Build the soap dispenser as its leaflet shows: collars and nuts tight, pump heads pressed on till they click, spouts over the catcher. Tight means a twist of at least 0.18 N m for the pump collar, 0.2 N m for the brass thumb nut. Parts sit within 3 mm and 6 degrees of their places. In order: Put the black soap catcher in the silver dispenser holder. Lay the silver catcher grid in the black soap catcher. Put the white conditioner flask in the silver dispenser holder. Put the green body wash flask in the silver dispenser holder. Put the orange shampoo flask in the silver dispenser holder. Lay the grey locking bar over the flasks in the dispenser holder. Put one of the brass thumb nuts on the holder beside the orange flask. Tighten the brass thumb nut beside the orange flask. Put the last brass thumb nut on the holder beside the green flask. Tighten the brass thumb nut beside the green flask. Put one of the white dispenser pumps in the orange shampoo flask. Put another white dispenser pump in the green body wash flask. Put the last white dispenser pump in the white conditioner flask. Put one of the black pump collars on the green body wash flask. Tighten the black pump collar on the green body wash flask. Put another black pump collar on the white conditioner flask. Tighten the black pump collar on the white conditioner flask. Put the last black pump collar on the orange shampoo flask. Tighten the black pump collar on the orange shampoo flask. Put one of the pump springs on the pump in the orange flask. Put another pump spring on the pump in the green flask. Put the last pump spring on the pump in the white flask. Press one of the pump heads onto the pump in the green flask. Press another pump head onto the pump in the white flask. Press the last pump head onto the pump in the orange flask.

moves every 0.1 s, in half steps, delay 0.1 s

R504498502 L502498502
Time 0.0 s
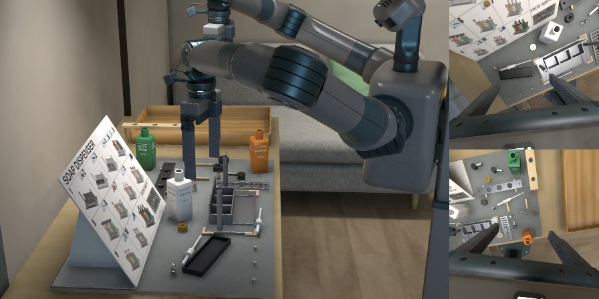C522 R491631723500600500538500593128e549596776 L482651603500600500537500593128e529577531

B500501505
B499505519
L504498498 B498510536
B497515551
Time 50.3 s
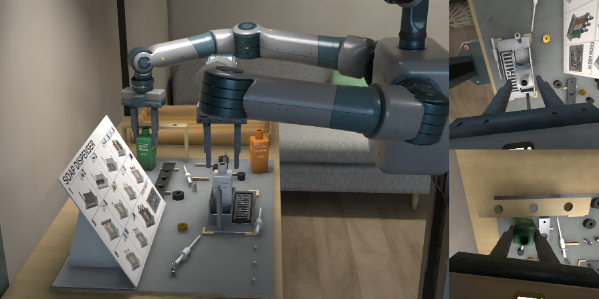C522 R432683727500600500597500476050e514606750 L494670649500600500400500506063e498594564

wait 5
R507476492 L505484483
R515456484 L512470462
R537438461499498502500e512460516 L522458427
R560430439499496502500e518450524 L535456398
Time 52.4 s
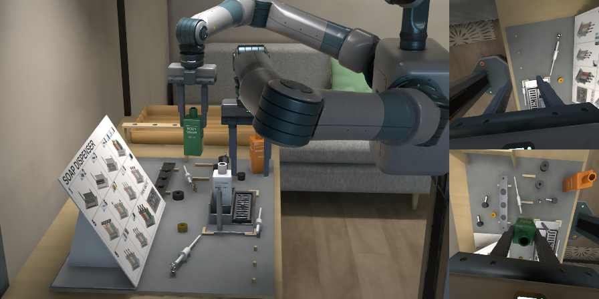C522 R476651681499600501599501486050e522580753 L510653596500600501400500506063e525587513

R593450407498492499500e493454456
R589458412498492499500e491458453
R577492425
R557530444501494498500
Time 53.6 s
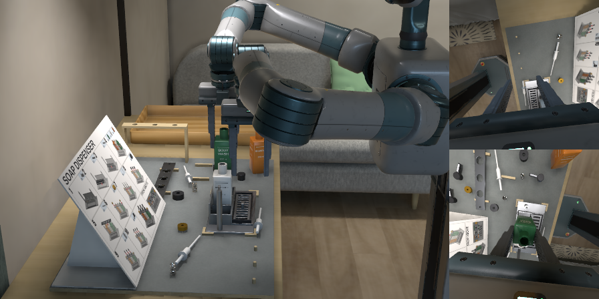C522 R495662663500600500600500494050e516582744 L510653596500600500400500506063e524587513

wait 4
R503498503 L503498503
R503498505
hold
hold
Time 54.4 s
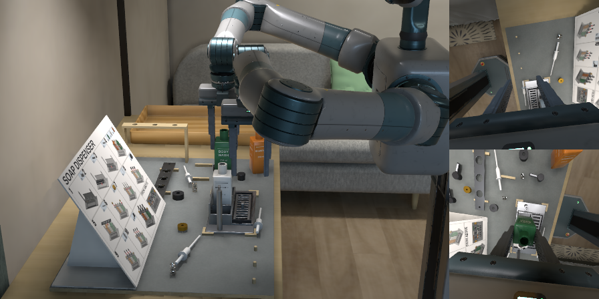C522 R495662663500600500600500494050e516582744 L510653596500600500400500506063e524587513

hold
hold
R504500499
R506504500
R506518500
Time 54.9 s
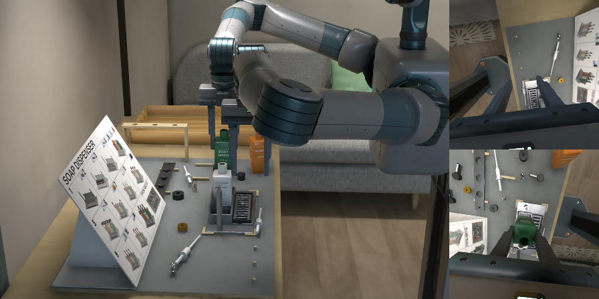C522 R495663663500600500600500494050e516582744 L510653596500600500400500506063e524587513

R504530501e494516494
R500542500e492522498
R498544501e491524495
R499540502
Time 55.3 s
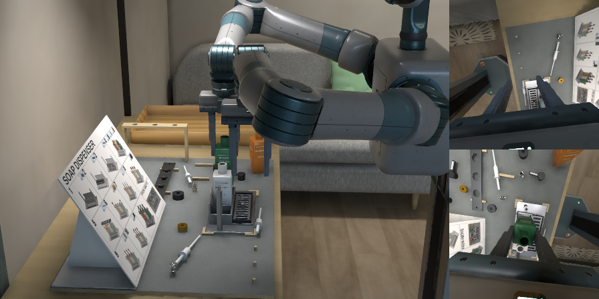C522 R495668663500600500600500494050e515584744 L510653596500600500400500506063e524587513

R499532502
R502524501
R502518501
R504510501
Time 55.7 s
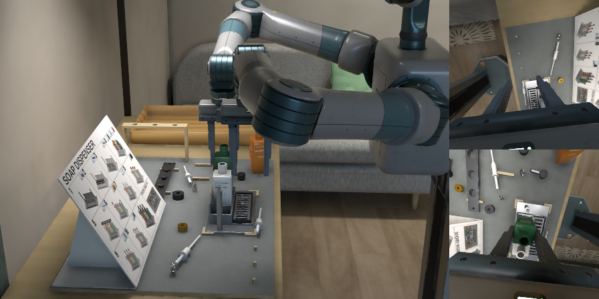C522 R494674663500600500600500494050e514588744 L510653596500600500400500506063e524587513

hold
hold
hold
R502512501
R501526502
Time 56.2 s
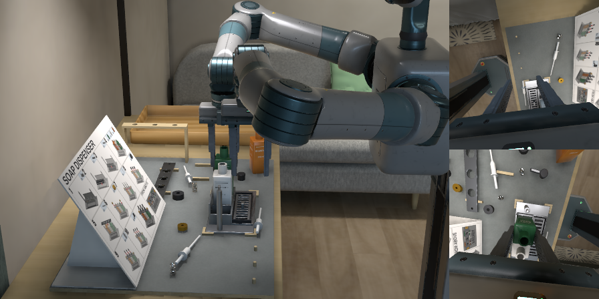C522 R495675663500600500600500494050e514589744 L510653596500600500400500506063e524587513

R501532502
R501526502
R504516501
R504508501
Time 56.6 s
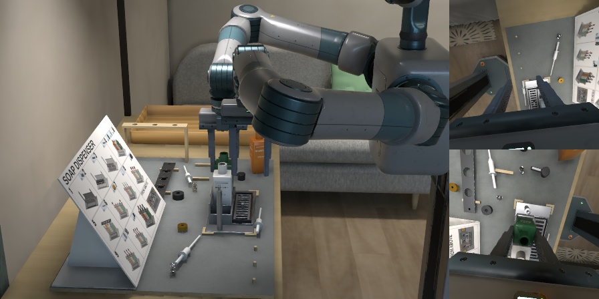C522 R494680663500600500600500494050e513592744 L510653596500600500400500506063e524587513

R504502501
hold
hold
R502500501500500500514 L502482488
L501466469
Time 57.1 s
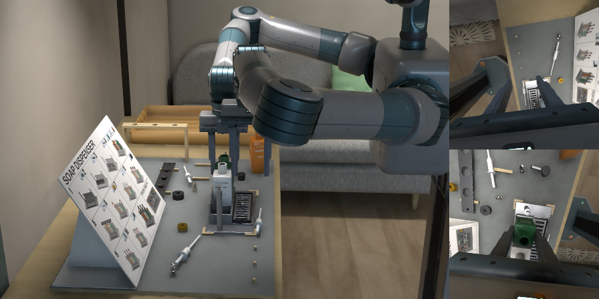C522 R495681663500600500600500494050e513593743 L510653596500600500400500506063e524587513

L499442443
R502496501 L496428425
R502478501 L497428428
R502458501 L498440443
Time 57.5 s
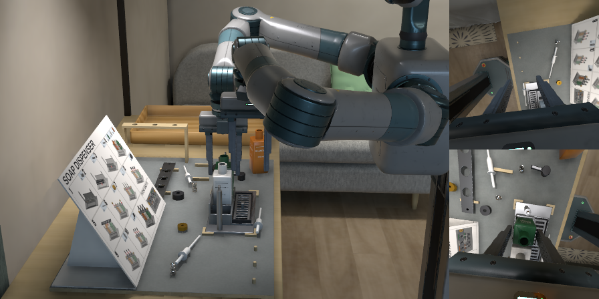C522 R495681663500600500600500494064e513593743 L510644587500600501400500506063e533585505

R501438502499498502500 L500464466
R505430510500496500500
R515434534500492500500e525460528
R529444561500488500504
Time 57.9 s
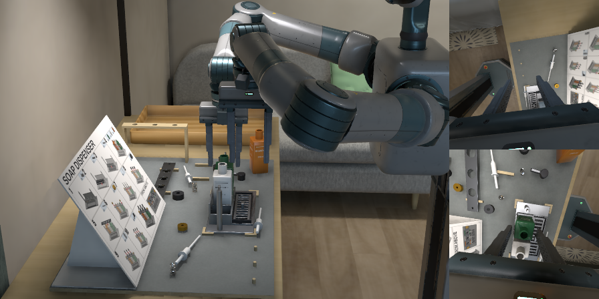C522 R495673663500600500600500495064e514589744 L509638581500600501400500506063e536585502

R544456589500486500500 L503496503
R555466607500486500500
R560472619500486500500
R561478621501486498500e584500609
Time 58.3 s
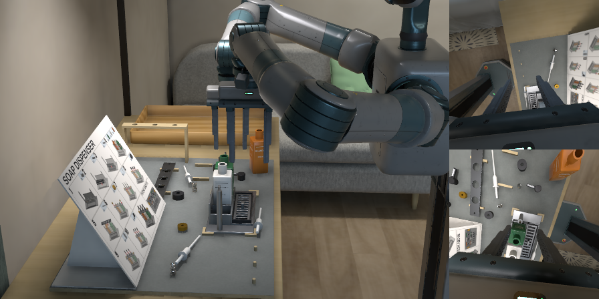C522 R500665675499600500600501502068e522584756 L509638581500600501400500506063e536585502

R561480621501486498500
R561482621502486499500
R560486619502486499500
R557488614501486498500
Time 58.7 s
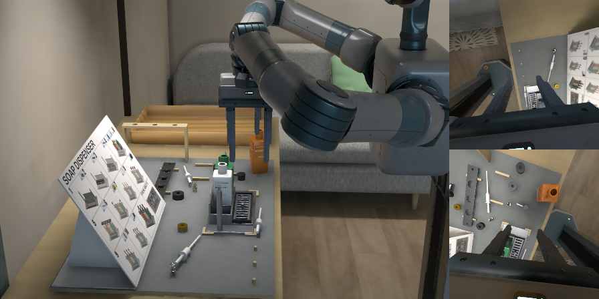C522 R510662695499600500600501510068e537584775 L509638581500600501400500506063e536585502

R553492608501488498500e602522583
R549496599501488498500
R541504579
R531512557502494501500
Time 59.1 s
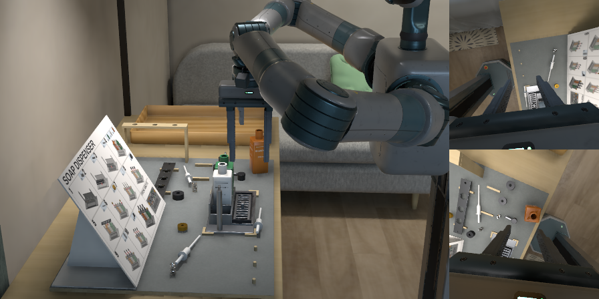C522 R519661715500600499598501518068e558589792 L509638582500600500400500506063e536585502

R517512532
hold
hold
hold
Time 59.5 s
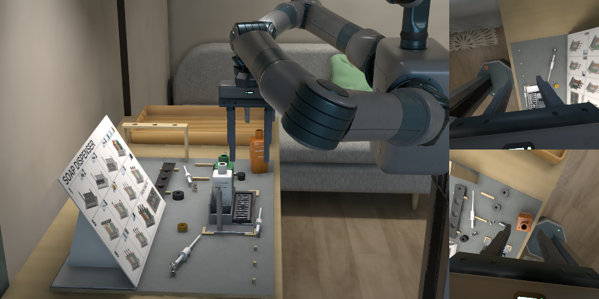C522 R522663720499600500598501520068e562592795 L509638582500600500400500506063e536585502

hold
hold
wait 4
R500514500
R500532500
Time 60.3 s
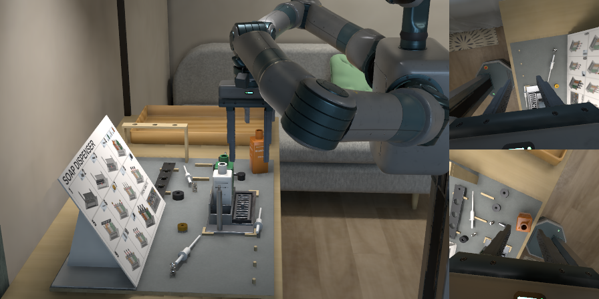C522 R521663720499600500598501520068e562592795 L509638582500600500400500506063e536584502

R502560501
R502578501
R504582501e488534498
R502574501
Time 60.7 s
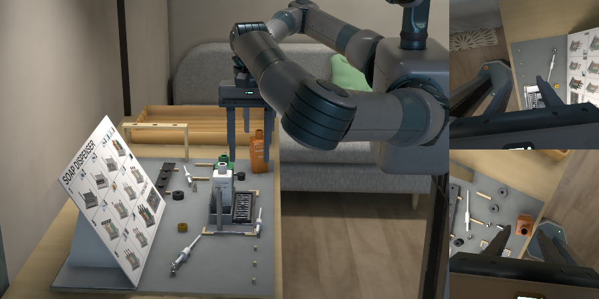C522 R521672720500600500598500520068e561596795 L509638582500600500400500506063e536585502

R502558499
R502544499
R502526499
R502512501500500500500
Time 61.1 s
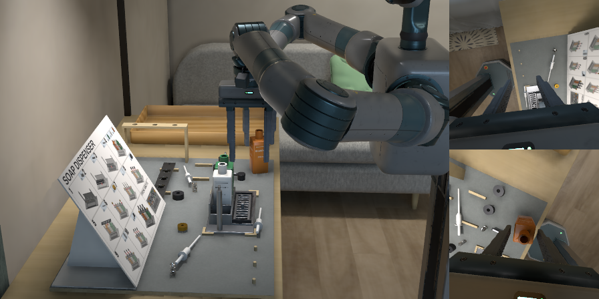C522 R521682720500600500598500520068e559600795 L509638582500600500400500506063e536585502

hold
hold
hold
R502498501500500500460
R502498501500500500460
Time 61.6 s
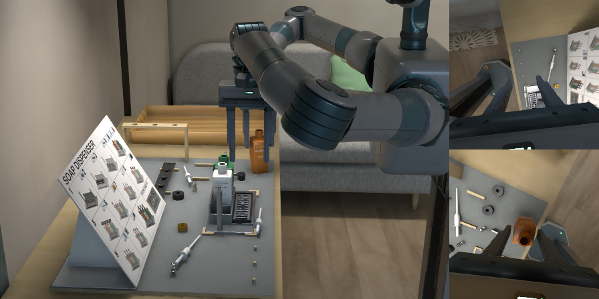C522 R521683721500600500598500520068e559601795 L509638582500600500400500506063e536585502

R502498499500500500460
R502498499500500500490
R502498499500500500490
R502498499500500500490
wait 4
R499478491 L501498482
R494454479 L499498462
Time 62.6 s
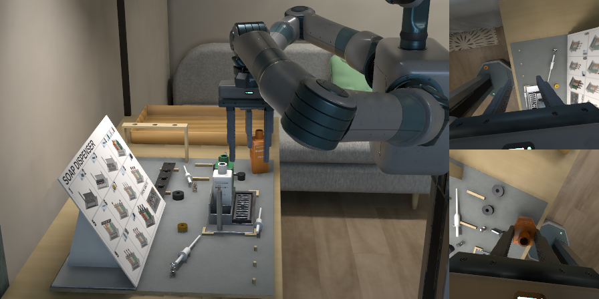C522 R521683721500600500598500520050e559601795 L509638582500600500400500506063e536585502

R484428451500502500500 L498498432e546518458
R476414422500504500500 L497500413e559522449
R468410398500506500500e411430427 L499500414
R464412386500508500500e405430415 L498500430
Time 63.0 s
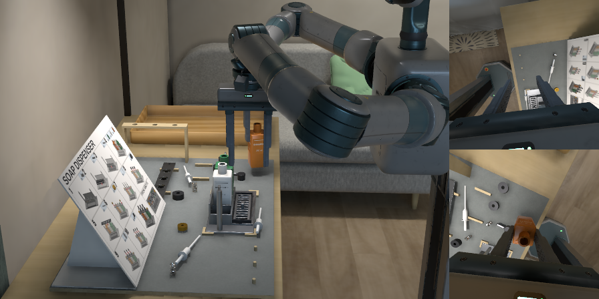C522 R519675715500600500598500519050e553596791 L509638573500600501400500506063e542587497

R462414384499508502500e408428403 L500498458
R463416382499508502500e414432399
R465416383499508502500e421434395 L502498494
R465416383500508500500e430436395
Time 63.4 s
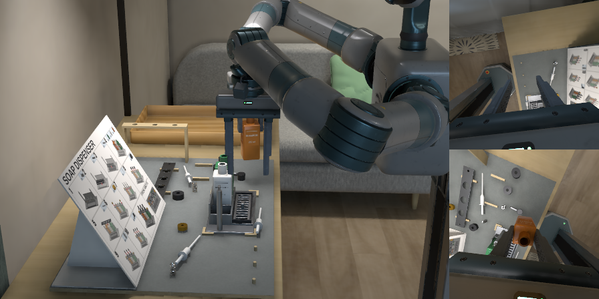C522 R513661696500600501599500514050e538584776 L508638564500600501400500506063e549590492

R463416382498508501500e437442391
R463416382498506501500e446442389
R463416382499506502500e451444387
R463416382499506502500e456446382
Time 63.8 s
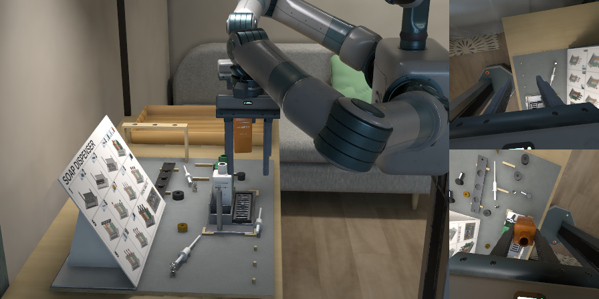C522 R506646674500600500600500510050e526571754 L508638564500600500400500506063e549589492

R463418382499508502500e463450380
R463418382499508502500e470454380
R462418384499508502500e476458380
R463422386498508501500e480464381 L503496503
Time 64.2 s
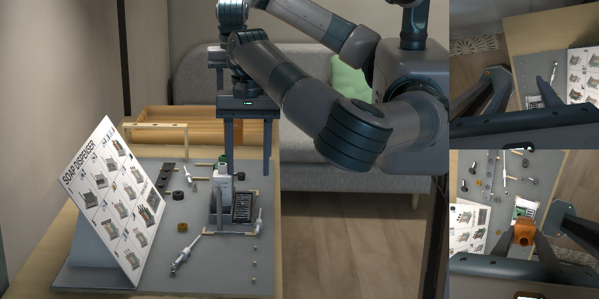C522 R500634657500600501600500506050e521565739 L508638564500600500400500506063e549590492

R467446396498508501500e481476390
R471478410498508501500e481492404
R479534437499508502500
R488582463499508502500
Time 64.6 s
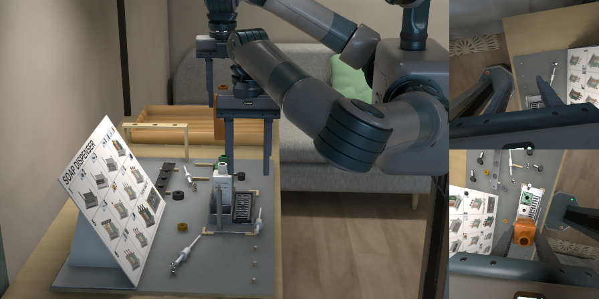C522 R494625639500600500600500501050e518560720 L508638564500600500400500506063e549589492

R496620484500508500500
R501634498500508500500
R503634503500506500500
R503622503500506500500e473562498
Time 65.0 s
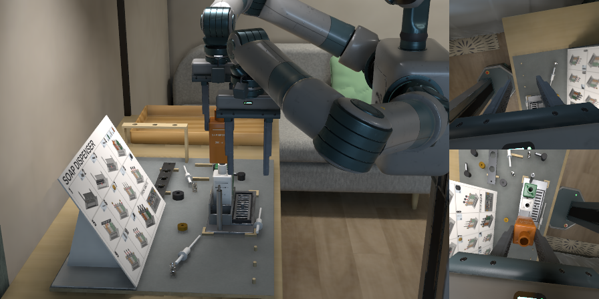C522 R492644634500600501600500496050e512570716 L508638564500600500400500506063e548589492

R503594503e480548496
R504564501e487534496
R503538503e492524500
R503524503e494516500
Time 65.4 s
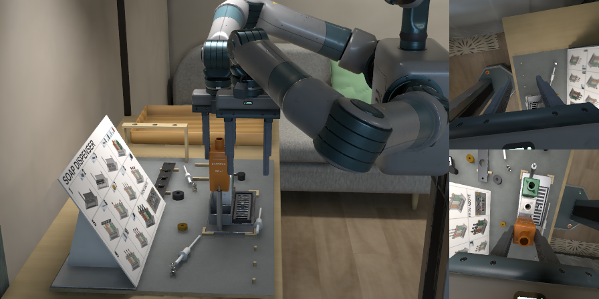C522 R492660634500600501600500494050e510577715 L508638564500600501400500506063e549589492

hold
hold
hold
hold
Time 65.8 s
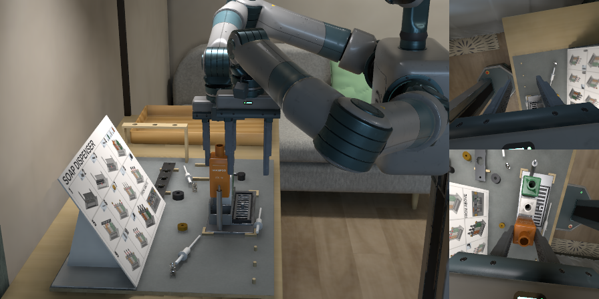C522 R492662634500600500600500494050e509577715 L508638564500600500400500506063e549589492

hold
hold
R503496503
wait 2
R507500504
R511506505
R509518505
R505532504
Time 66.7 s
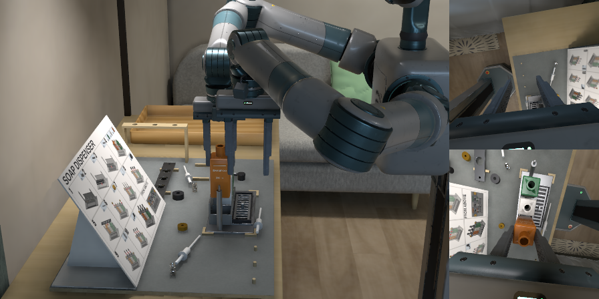C522 R493663634500600501600500494050e509578716 L508638564500600501400500506063e549589492

R501542502
R500544500
R499538502
R499530502
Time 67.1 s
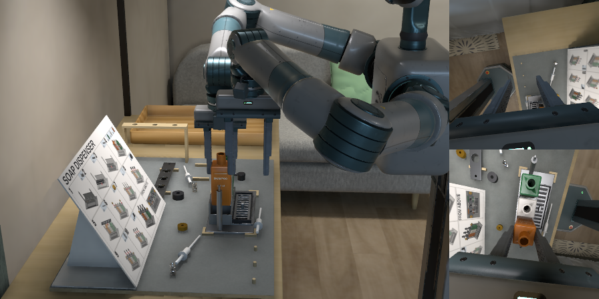C522 R493670634500600501600500494050e508582715 L508638564500600500400500506063e549589492

R501522502
R502518501
R504512501
hold
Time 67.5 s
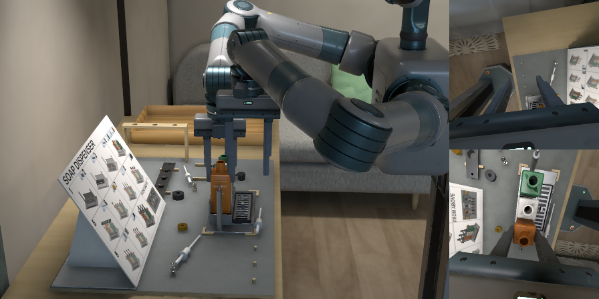C522 R493674634500600501600500494050e507584715 L508638564500600500400500506063e549589492

hold
hold
hold
R501510502
R501524502
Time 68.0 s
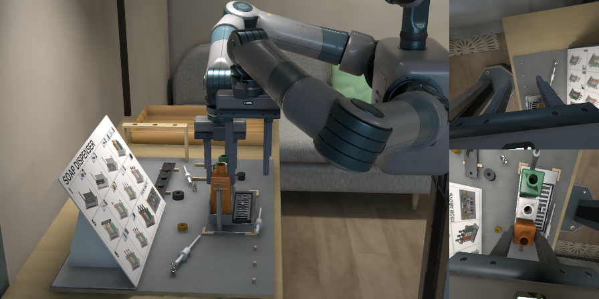C522 R493675634500600501600500494050e507585715 L508638564500600500400500506063e549589492

R501530502
R501526502
R502516501
R504510501
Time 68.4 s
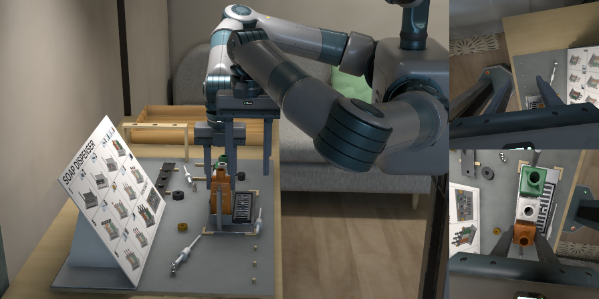C522 R493680634500600501600500494050e506588715 L508638564500600501400500506063e549589492

hold
hold
hold
R502500501498500499514
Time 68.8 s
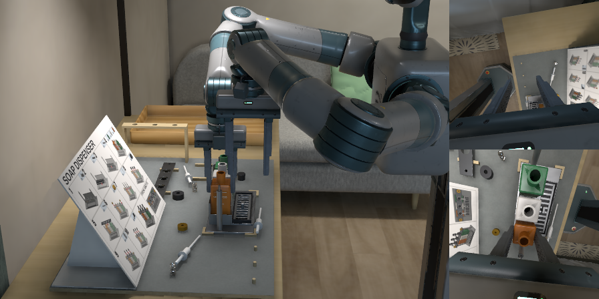C522 R493681634500600501600500494050e506589715 L508638564500600500400500506063e549589492

R502500501500500500513
hold
R503498503
hold
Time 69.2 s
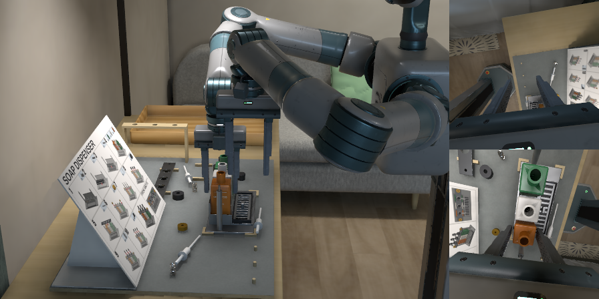C522 R493681634500600500600500494063e506589714 L508638564500600500400500506063e549589492

hold
R501494502
R502478501
R502454501
R504422501e513454506
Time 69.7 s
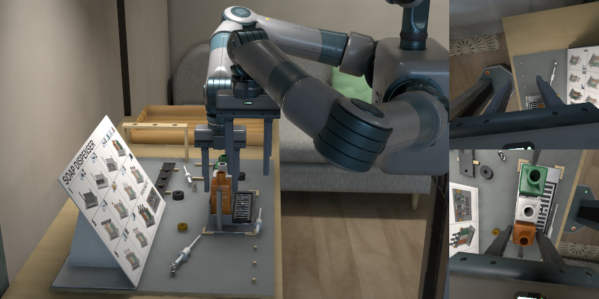C522 R493680634500600501600500494063e506587715 L508638564500600500400500506063e549589492

R500400506e518442510
R492402520e520446523
R478422539498500499503e518464537
R459458567
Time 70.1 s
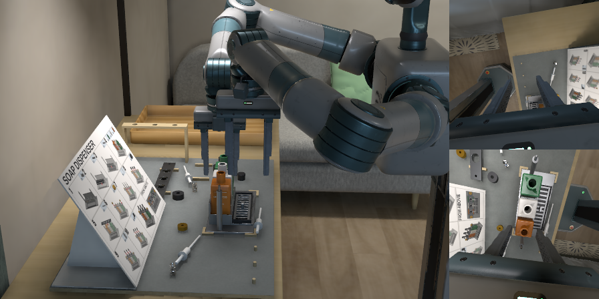C522 R492665636500600500600500494064e509578718 L509638564500600501400500506063e549589492

R442490589500500500493
R433518605
R429534610
R428542612
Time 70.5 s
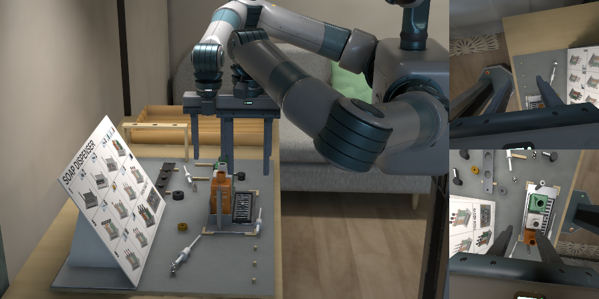C522 R484663647500600500600500494059e511580727 L508638564500600501400500506063e548589492

R431544611500502500497
R431544611499500502507
R429544610
R429546608e509538545
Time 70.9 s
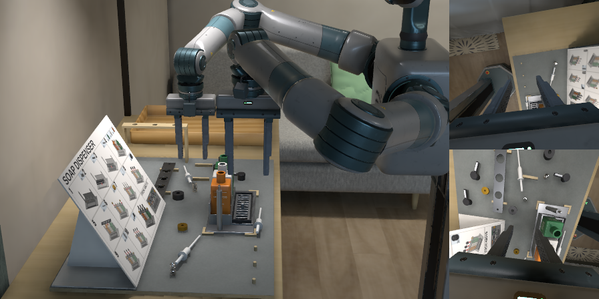C522 R470671667500600500600500494056e513589741 L508638564500600501400500506063e549589492

R430546606
R433546603
R438544600502502501497
R444546594502502501507
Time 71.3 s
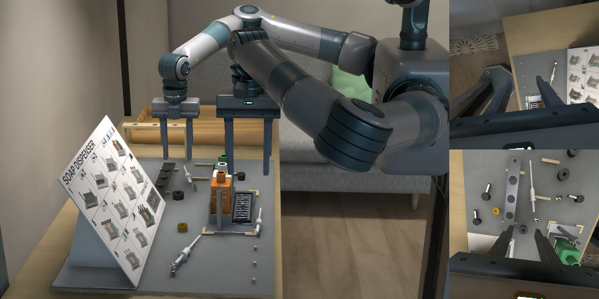C522 R460678682500600499600500494056e514593746 L508638564500600501400500506063e549589492

R449544585
R459544567
R471540548
R484528526
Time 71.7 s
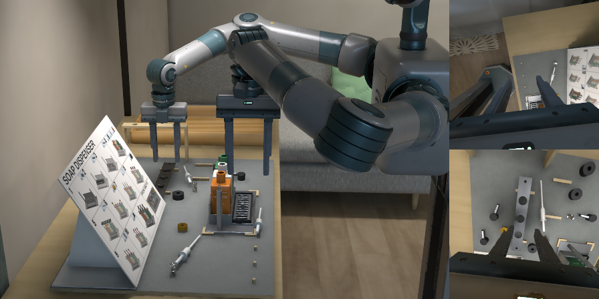C522 R450686697501600500600499493053e515601749 L508638564500600500400500506063e549589492

R494514513499500502500
hold
hold
hold
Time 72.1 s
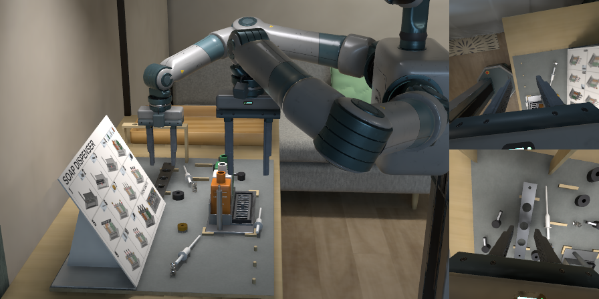C522 R448689699500600500600500493053e515602750 L508638564500600500400500506063e549589492

R502514501
R502532501
R502550501
R501556502
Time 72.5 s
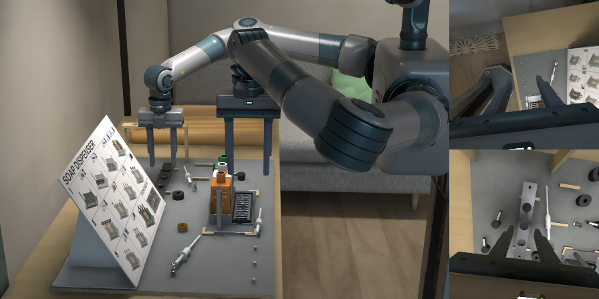C522 R448691699500600500600500493053e514603750 L508638564500600500400500506063e549589492

R502552501
R504544501
R504526501
hold
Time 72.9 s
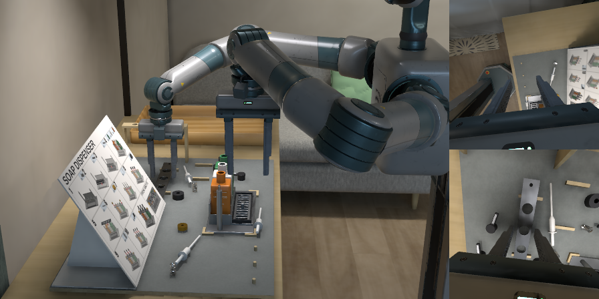C522 R448700699500600500600500493053e514608749 L508638564500600500400500506063e549589492

hold
hold
R502498501500500500460
R502498501500500500460
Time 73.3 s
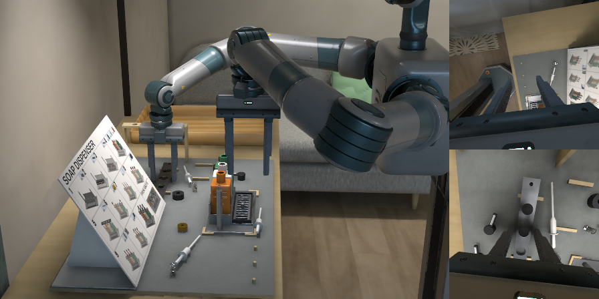C522 R448702699500600500600500493053e514609749 L508638564500600500400500506063e549589492

R502498501500500500463
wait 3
R501476502
R504452501e501470498
R508422494
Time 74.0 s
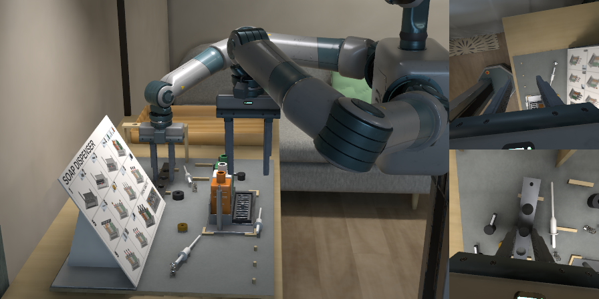C522 R448701699500600500600500493037e514609749 L508638564500600500400500506063e549589492

R520408483
R539408460
R562416435
R579428418
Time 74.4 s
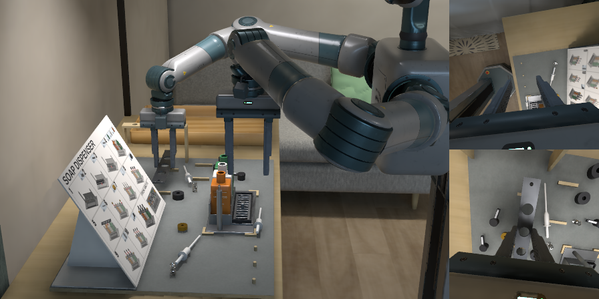C522 R451688696499600500600501493037e515601750 L508638564500600500400500506063e549589492

R589432408
R590436404
R592436403e494450465
R592436403
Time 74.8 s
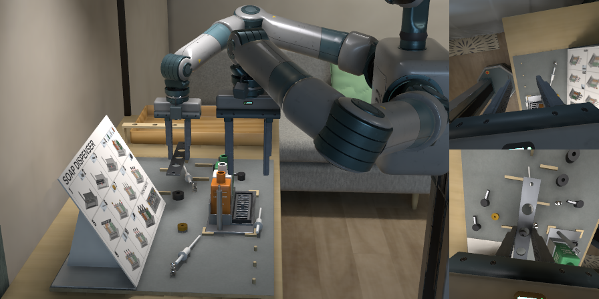C522 R465676680499600500600501493037e515590747 L508638564500600500400500506063e549589492

R590434402
R590436402
R590438402
R587442405
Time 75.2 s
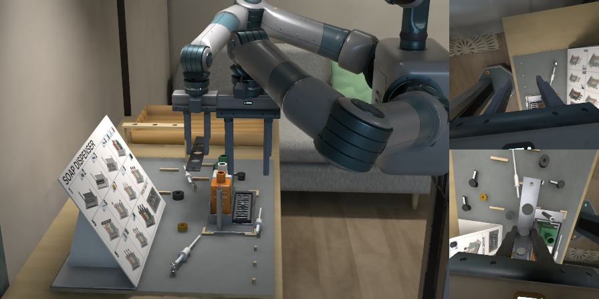C522 R480666664499600500600501493037e514581739 L508638564500600500400500506063e549589492

R583452412e492458437
R564478434
R545504455
R523524478
